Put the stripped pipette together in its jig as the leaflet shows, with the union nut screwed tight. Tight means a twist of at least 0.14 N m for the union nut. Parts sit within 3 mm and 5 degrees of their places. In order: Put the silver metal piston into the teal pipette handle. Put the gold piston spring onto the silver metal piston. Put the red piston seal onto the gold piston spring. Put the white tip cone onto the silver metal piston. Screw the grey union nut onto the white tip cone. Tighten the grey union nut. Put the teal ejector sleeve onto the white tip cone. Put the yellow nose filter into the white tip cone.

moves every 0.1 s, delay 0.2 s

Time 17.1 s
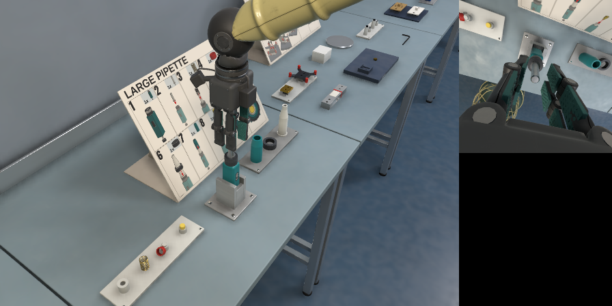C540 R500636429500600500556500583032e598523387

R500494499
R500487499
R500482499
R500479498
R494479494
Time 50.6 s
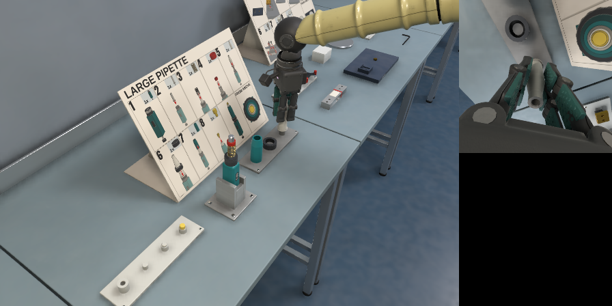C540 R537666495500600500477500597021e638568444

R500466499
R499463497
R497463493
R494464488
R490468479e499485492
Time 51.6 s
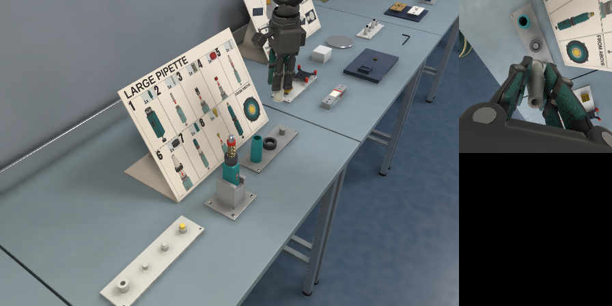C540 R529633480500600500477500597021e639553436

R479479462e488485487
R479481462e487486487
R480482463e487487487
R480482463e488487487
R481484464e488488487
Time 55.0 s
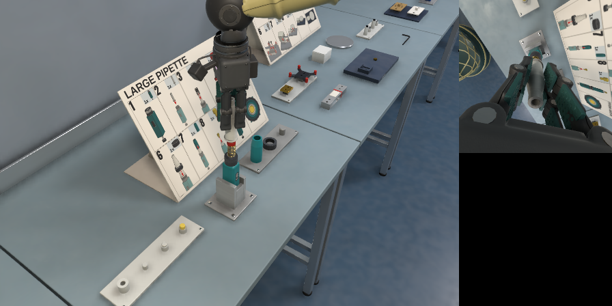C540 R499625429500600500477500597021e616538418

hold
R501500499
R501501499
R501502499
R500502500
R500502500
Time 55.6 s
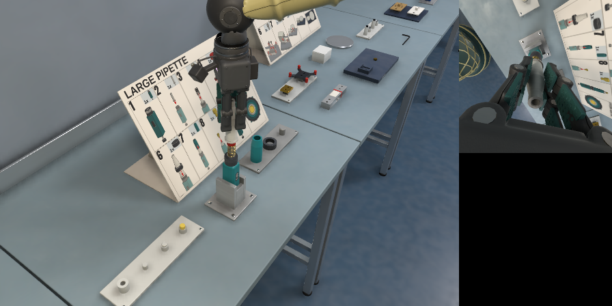C540 R500625429500600500477500597021e616539418

R500502500
R500503499
R500503499
R500503500
R501503500
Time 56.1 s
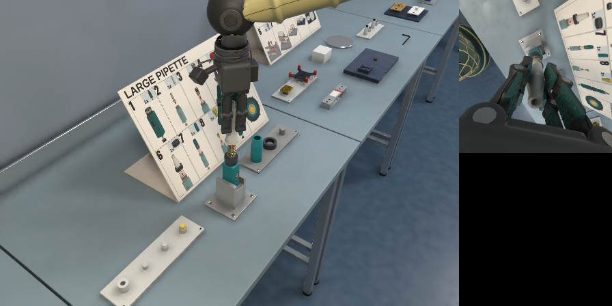C540 R500627429500600500477500597021e616539418

hold
hold
hold
R499501500
R498503500e499504503
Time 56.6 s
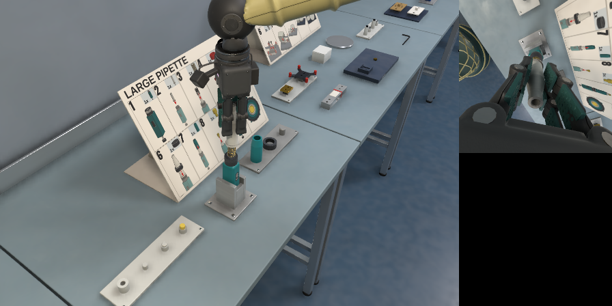C540 R500628429500600500477500597021e616539418

R499504499
R499505499
R500506499
R500508499
R500509499
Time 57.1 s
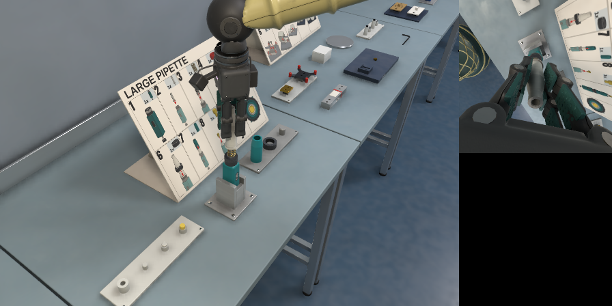C540 R500630429500600500477500597021e615540419

R500508500
R500506500
R500504499
R500503499
R500502500
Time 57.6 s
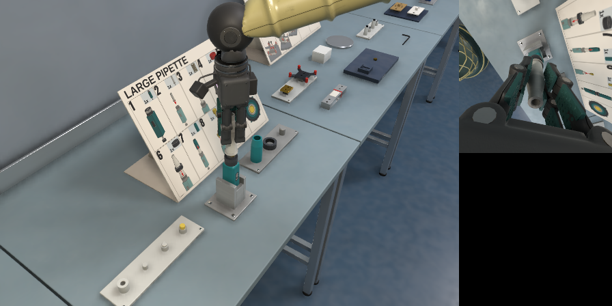C540 R500635429500600500477500597021e614542420

hold
hold
hold
R500501499
R500502499
R500502499
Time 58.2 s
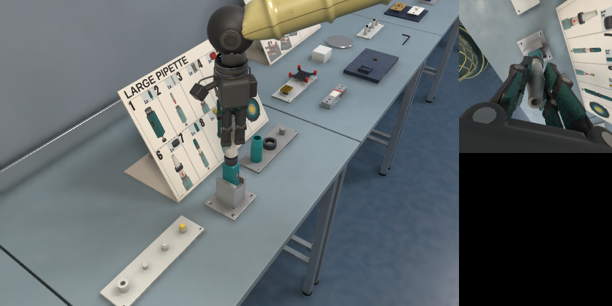C540 R500635429500600500477500597021e614542420

R500502500
R500502500
R500502500
R500502499
R500502499
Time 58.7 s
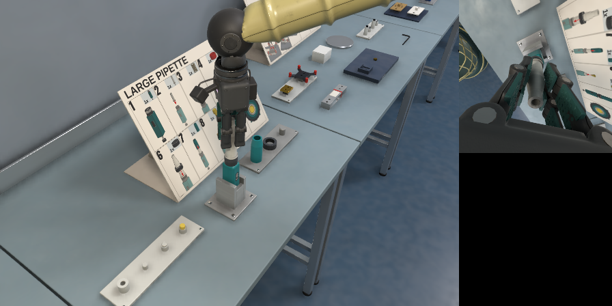C540 R500637429500600500477500597021e614542420

hold
hold
hold
R500501499500500500514
R500501499500500500513
hold
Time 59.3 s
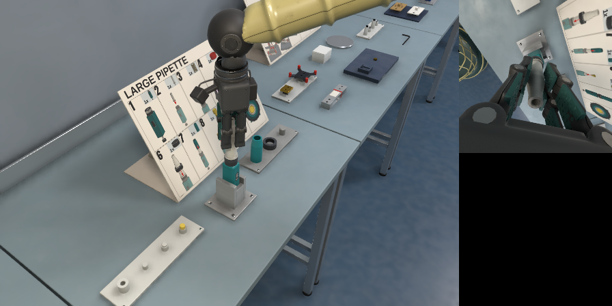C540 R500637429500600500477500597021e614542420

hold
R499499500500500500510
R499496500
R500492500500500500514
R500486499
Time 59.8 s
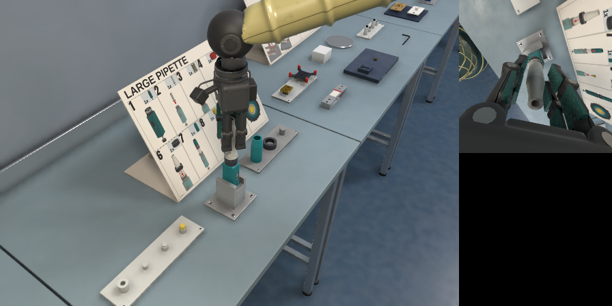C540 R499637429500600500477500597037e613542420

R500479498500500500504e504496498
R500474498
R500471500500500500504
R500470500
R500474499
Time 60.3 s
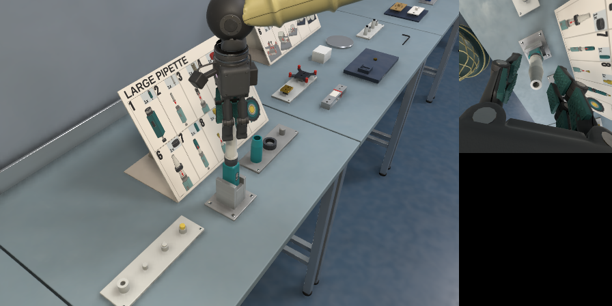C540 R500627429500600500477500597055e615540419

R500485499
hold
hold
hold
hold
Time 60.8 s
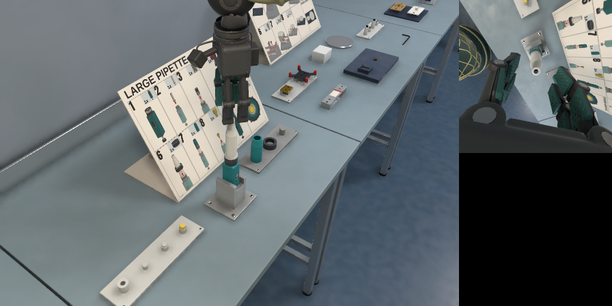C540 R500618429500600500477500597056e617536416

R500493499500499500500
R500488501500497500500
R504489508500494500500e506503506
R508493516500491500500e510507511
R512499524500490500500e512509513
R514502526500489500500
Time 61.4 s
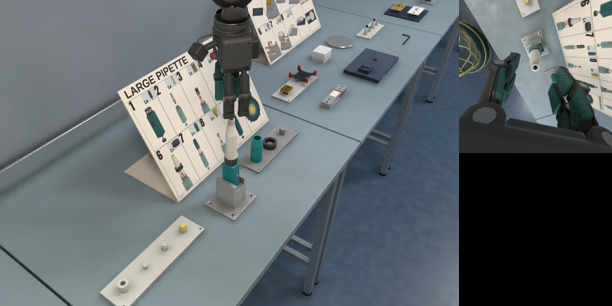C540 R500614430500600500472500596056e618536417

R515504528500489500500
R516506530500490500500
R518507533500490500500
R520506536500489500500e516514516
R521507537501489500500e516516517
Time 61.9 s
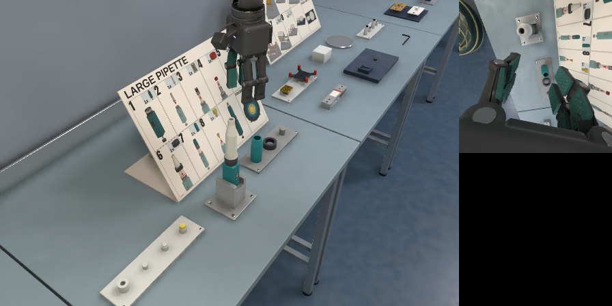C540 R508615445500600500454500589056e626542424

R521510537501490499500e515516515
R520516537500490499500
R518522535500490500500
R516530530501490500500
R514536525501490500500
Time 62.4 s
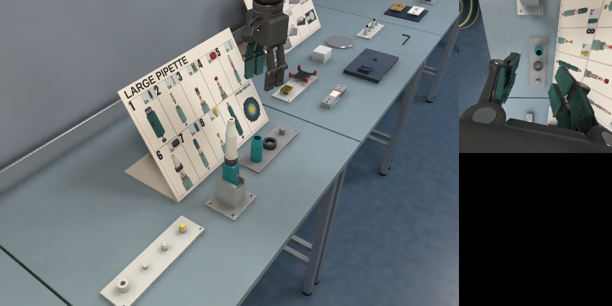C540 R519621466500600499436501577056e634551433

R511541518500489500500e507523515
R508543512500489500500e506523514
R505543508501491500500e502519511
R502541505501492500500
R501538501
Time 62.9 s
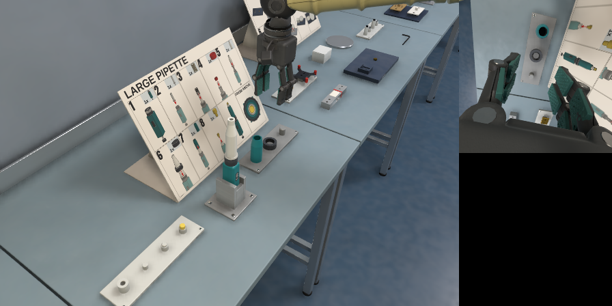C540 R527642479500600499422501563056e638562441

R501536499
R500534499500500501500
R499531500e497515506
R500526500
R500523499
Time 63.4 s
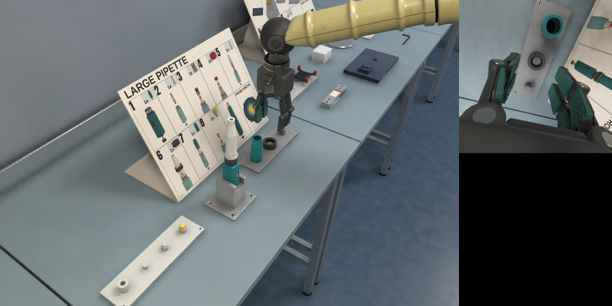C540 R527663480500600500418500557056e636570444

R499517499
R499514499
R500511499
R500508500
R500504500
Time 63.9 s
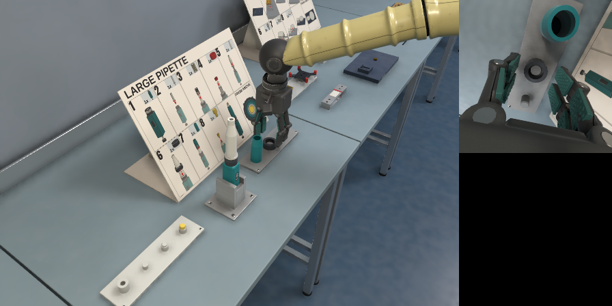C540 R527675480500600500418500557056e634575446

R499503499
hold
hold
hold
R501500500500500500494
